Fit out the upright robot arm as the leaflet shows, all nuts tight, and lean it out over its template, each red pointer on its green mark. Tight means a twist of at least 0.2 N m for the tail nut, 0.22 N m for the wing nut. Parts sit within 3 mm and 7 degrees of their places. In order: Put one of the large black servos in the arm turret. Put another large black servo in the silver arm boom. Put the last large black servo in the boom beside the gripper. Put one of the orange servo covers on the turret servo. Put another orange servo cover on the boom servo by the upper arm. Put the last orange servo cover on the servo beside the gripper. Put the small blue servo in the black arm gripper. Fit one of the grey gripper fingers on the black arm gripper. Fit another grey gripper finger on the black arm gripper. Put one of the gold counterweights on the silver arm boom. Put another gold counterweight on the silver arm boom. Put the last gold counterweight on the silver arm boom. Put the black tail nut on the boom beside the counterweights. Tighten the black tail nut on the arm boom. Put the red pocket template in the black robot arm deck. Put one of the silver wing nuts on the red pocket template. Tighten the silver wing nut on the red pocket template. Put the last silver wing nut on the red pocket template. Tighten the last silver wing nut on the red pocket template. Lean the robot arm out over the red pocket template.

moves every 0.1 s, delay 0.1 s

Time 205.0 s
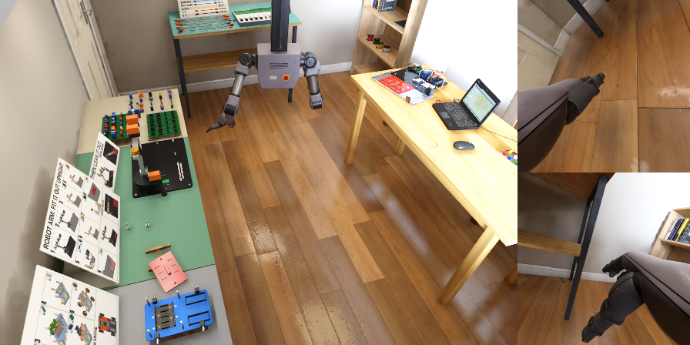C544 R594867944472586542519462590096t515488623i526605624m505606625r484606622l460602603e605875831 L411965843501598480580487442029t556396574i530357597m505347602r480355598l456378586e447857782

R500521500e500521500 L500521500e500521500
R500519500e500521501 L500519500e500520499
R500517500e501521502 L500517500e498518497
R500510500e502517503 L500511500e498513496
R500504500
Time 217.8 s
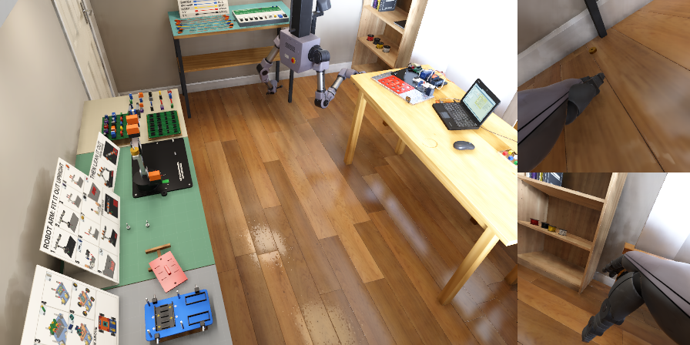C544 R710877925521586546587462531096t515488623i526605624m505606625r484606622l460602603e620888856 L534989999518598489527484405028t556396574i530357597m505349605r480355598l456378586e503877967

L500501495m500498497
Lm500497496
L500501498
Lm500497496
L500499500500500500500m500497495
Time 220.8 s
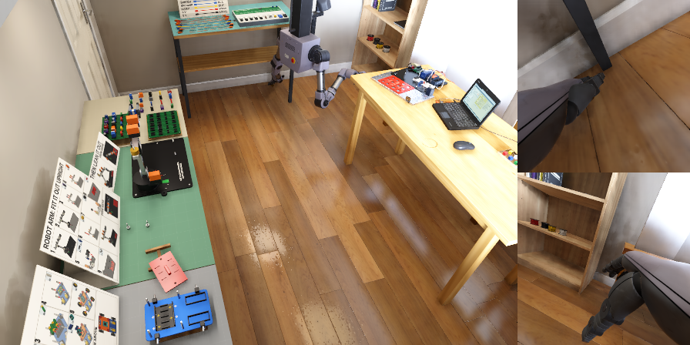C544 R710878925521586546587462531096t515488623i526605624m505606625r484606622l460602603e620888856 L539990999519598489532484407029t556396574i530357597m505348604r480355598l456378586e535882999

L503501485497502499500
L501500480498504499500m500502500
L500499477498506499500m500499497
L499499476498507499500m500501500
L498499478498507498500m500501501
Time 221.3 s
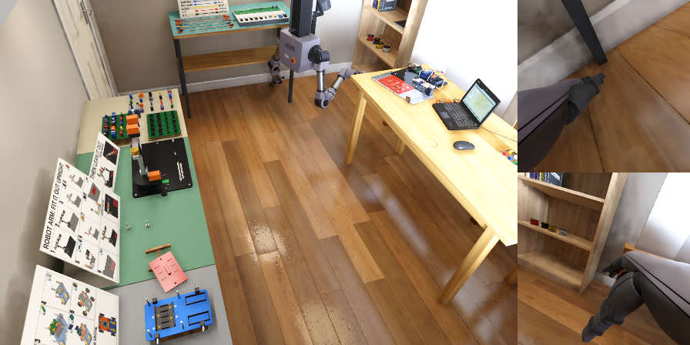C544 R710877925521586546587462531096t515488623i526605624m505606625r484606622l460602603e621888856 L540990999518597486528481406030t556396574i530357597m505346599r480355597l456378586e526882998

L497500479498508498500m500502503
L496500479499508499500m500501503r500501501
L495500478499507499500r500501501
L494500477498507499500m500502503r500501500
L493501477498507499500m500502504r500499499
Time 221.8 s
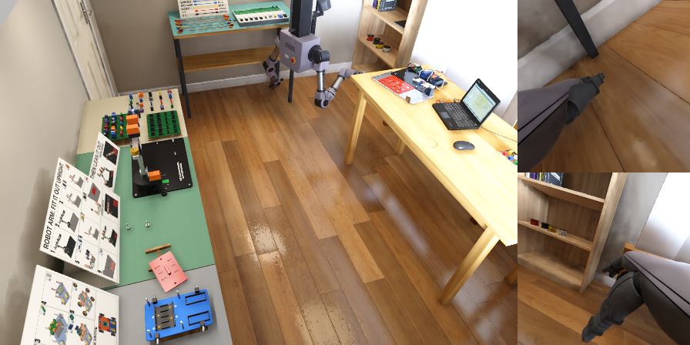C544 R710877925521586546587462531096t515488623i526605624m505606625r484606622l460602603e620888856 L539989999518597482514480403030t556396574i530357597m505345599r480355598l456378586e516881991

L493500478498507499500m500503504r500501500
L492500479498507499500m500504506r500501501
L491500479498506499500
L491500479498506499500
L489501478498506499500m500503503
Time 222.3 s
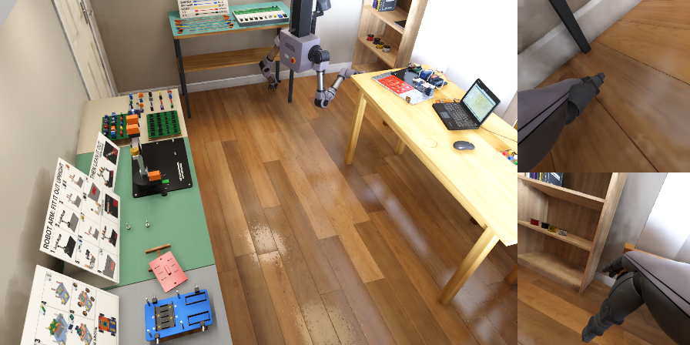C544 R710877925521586546587462531096t515488623i526605624m505606625r484606622l460602603e620888856 L535988999516596478501478403031t556396574i530357597m505344600r480355597l456378586e507878985

L489501479498506499500m500503504
L490501481498505499500m500503503
L491501483498505500500m500504504
L492501485498504500500m500505506
L493501487498503500500m500506506
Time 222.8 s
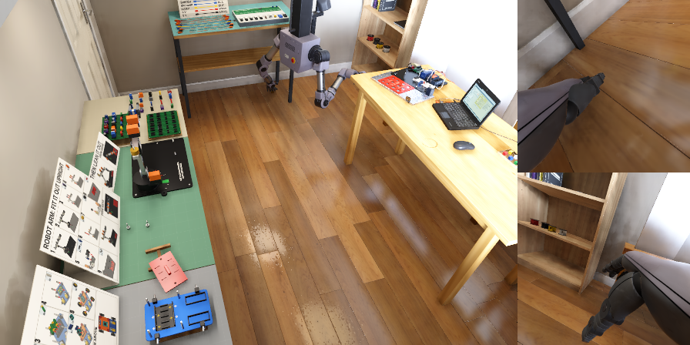C544 R710878925521586546587462531096t515488623i526605624m505606625r484606622l460602603e620888856 L530988999515596476490477403030t556396574i530357597m505345601r480355597l456378586e501875980

L494501487497502500500m500504504
L496501489497502500500m500505504
L497502491m500504504
Lm500503502
Lm500503501
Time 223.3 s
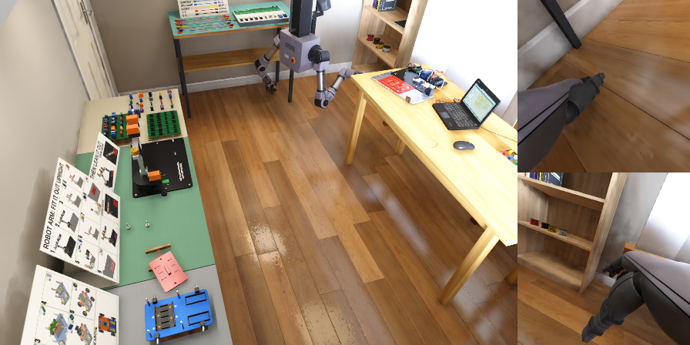C544 R710878925521586546587462531096t515488623i526605624m505606625r484606622l460602603e620888856 L527988999514596474485476404029t556396574i530357597m505347603r480355598l456378586e499873979

Lm500502500
L499501496m500502500
L500494500499499500500m500503501
L500486504499497501500
L499481510501492503500m500500501
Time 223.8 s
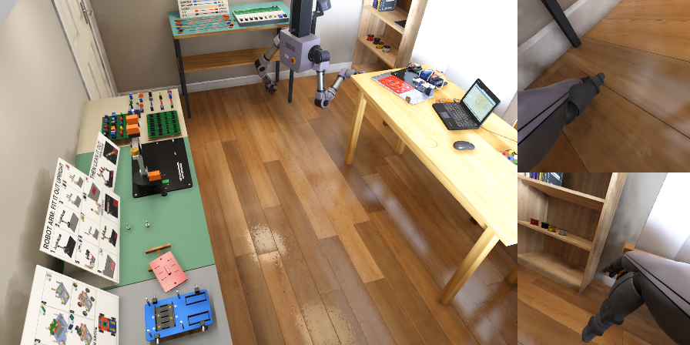C544 R710877925521586546587462531096t515488623i526605624m505606625r484606622l460602603e620888856 L527987999514595474485476404029t556396574i530357597m505347601r480355597l456378586e498872979

L498479516504486505500m500498500
L499483516505485505500
L501488513505487504500
L501494507503492502500m500500501
hold
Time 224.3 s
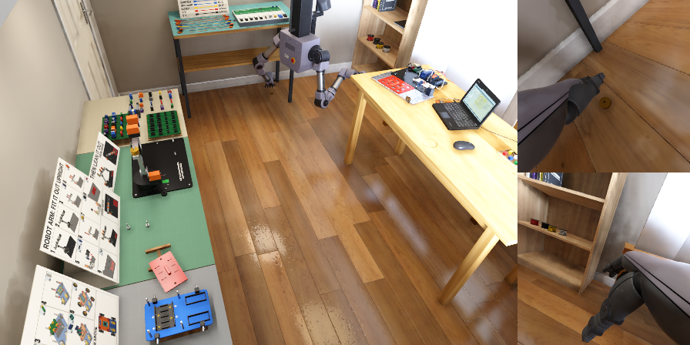C544 R710878925521586546587462531096t515488623i526605624m505606625r484606622l460602603e620888856 L527978999511598482507481402030t556396574i530357597m505347601r480356598l456378586e493869979

hold
hold
Lt502501501i500501501m500501501
Lt517516510i499508509m500519515r501506507l500501501
L501500500t522544528i498522519m500566523r504541523l504518514
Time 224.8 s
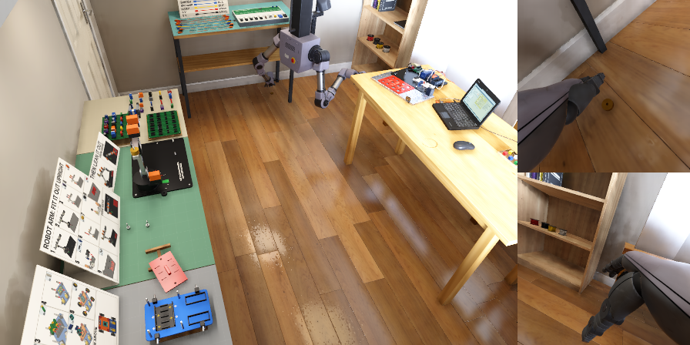C544 R710878925521586546587462531096t515488623i526605624m505606625r484606622l460602603e620888856 L526977999511598483510482402030t556397574i530357598m505347602r480356598l456378586e493869979

Lt503573543i496532523m500600493r508587509l512555516
Lt462590542i497529518m500586457r508594465l516578488
Lt441577523i498518509m500543451r504559448l512562463
Lt452545506r501518462l505529459
Lt476521497m500501492r500502489
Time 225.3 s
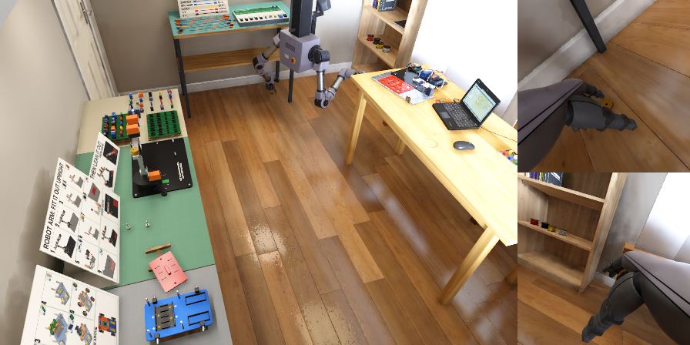C544 R710877925521586546587462531096t515488623i526605624m505606625r484606622l460602603e620888856 L527977999511598483510482402053t541492626i526392624m505455582r489458581l472457581e493869979

Lt491507497r500501495
Lt496503499l500500498
hold
L500500502501499501500t499493501i499506501
L499500507502494502500t500489501i499510501
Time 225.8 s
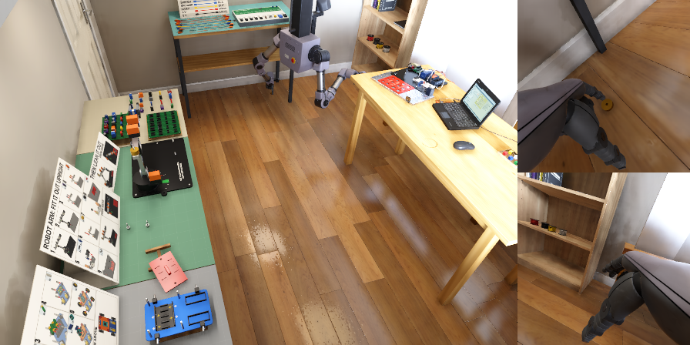C544 R710877925521586546587462531096t515488623i526605624m505606625r484606622l460602603e620888856 L527977999511598483510482402071t515512623i526395624m505456574r489460566l473462560e493869979

L499500512503489503500t500489501i499512501
L500500516504485505500t500490499i499511498
L500500518505484506500t500490495i499510494
L500500517506484506500t500489490i499510489
L500500515505485505500t500490486i499509486
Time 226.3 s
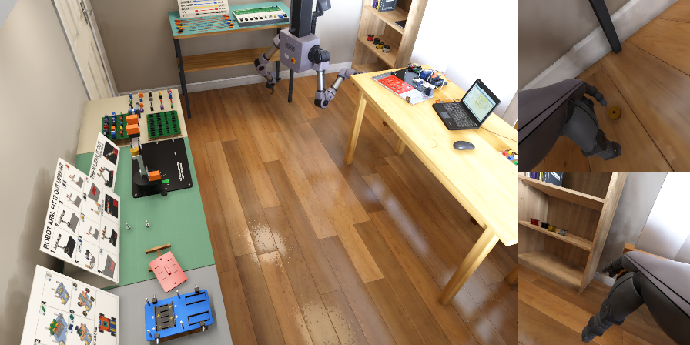C544 R710878925521586546587462531096t515488623i526605624m505606625r484606622l460602603e620888856 L526977999507599491531489405046t515496623i524413623m505456574r489460566l473462560e498872981

L500500513504488504500t500491490i499506493
L499500511503491504500t500497500i500503500m500500499r500500499l500500499
L499500508503493503500t500500499i500501498m500500499r500500499l500501500
L500500505502495502500t500499497i500502497m500500501r500499500l500500501
Lt500499499i500501500m500500499r500499500l500499500
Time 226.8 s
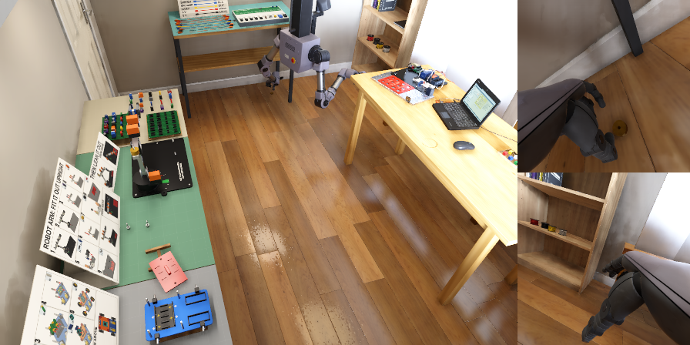C544 R710877925521586546587462531096t515488623i526605624m505606625r484606622l460602603e620888856 L526977999501600499550499414030t515485613i524423613m505456574r489460566l473463559e505877983

L500500501t500502500i500499500m500500501r500500501l500499500
Lt500499499i500501499
Lt500498499i500501499m500501500r500501500
L500500500t501494499i500505499m500500497r500500497l500500498
L500502499t500500499i500501500m500500499r500500499l500501500
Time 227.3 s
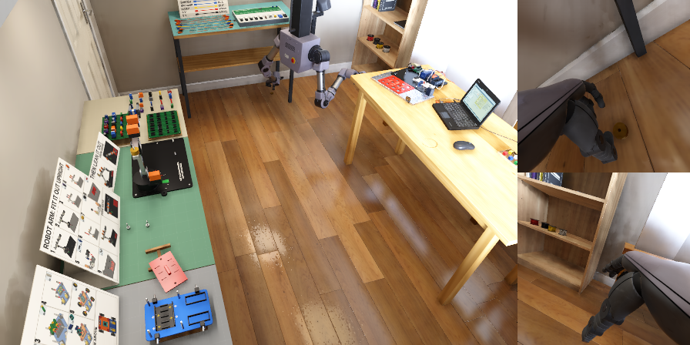C544 R710878925521586546587462531096t515488623i526605624m505606625r484606622l460602603e620888856 L525977999500600500552500415027t515483609i524424610m505457574r489460566l473462559e506877984

L501509498i500502499
L502516497t500501499i500498500m500500502r500500502
L502520496i500499500
L502521497
L501519498
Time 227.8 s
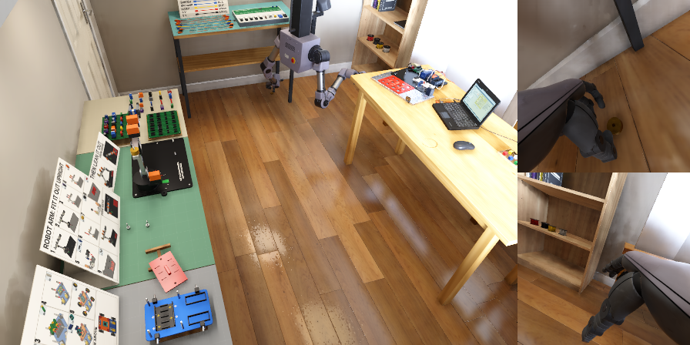C544 R710877925521586546587462531096t515488623i526605624m505606625r484606622l460602603e620888856 L526984999500600499552499414026t516482608i523425610m505457574r489460566l473463559e511880983

L500515499
L499511500
L500507500
L500503500
hold
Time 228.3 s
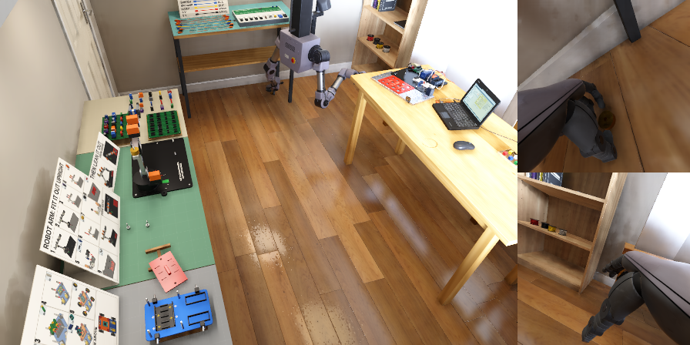C544 R710877925521586546587462531096t515488623i526605624m505606625r484606622l460602603e620888856 L526991999500600499552499415026t516482608i523425610m505457574r489460566l473463559e518883985

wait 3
L499500501
hold
L499500501
hold
hold
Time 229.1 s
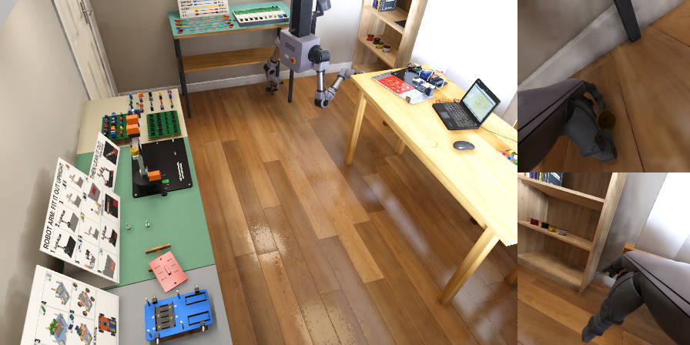C544 R710878925521586546587462531096t515488623i526605624m505606625r484606622l460602603e620888856 L526991999500600500552499414026t516482608i523425610m505457574r489460566l473463559e519884985

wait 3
L500501500
hold
L500501500
L500501500t500498500i500501500
Lt500495500i500504500
Lt500494500i500505500
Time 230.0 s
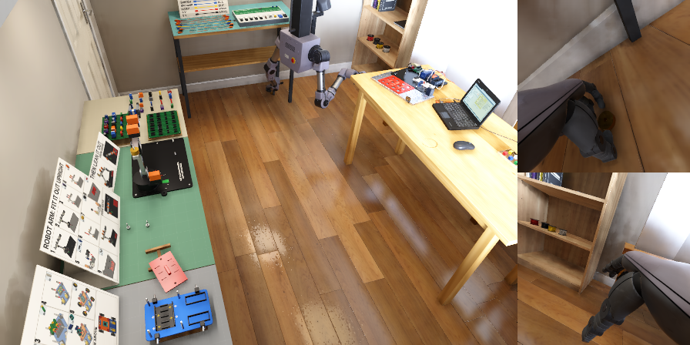C544 R710878925521586546587462531096t515488623i526605624m505606625r484606622l460602603e620888856 L526991999500600500552500414026t516482608i523425610m505457574r489460566l473463559e519884985

Li500505500
Li500505500
Li500505500
Lt500499500
Lt500502500i500501500
